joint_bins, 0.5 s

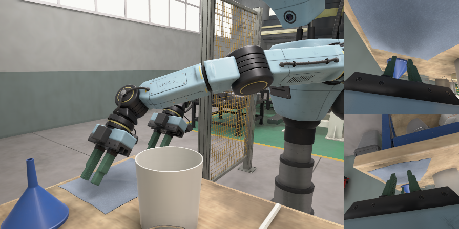R joints 78 -3 -91 64 -119 48 -151, 565 166 941, 45 46 -77, -72 69 -1, 30. L joints 90 12 -122 35 76 -60 82, 714 310 942, 45 46 -77, -72 70 0, 30. Torso joints 303. Camera 583 849 1194, -10 -98 -19, -99 10 0

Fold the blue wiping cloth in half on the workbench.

123 127 126 122 127 122 125 70 112 114 134 90 133 133 112 69 128
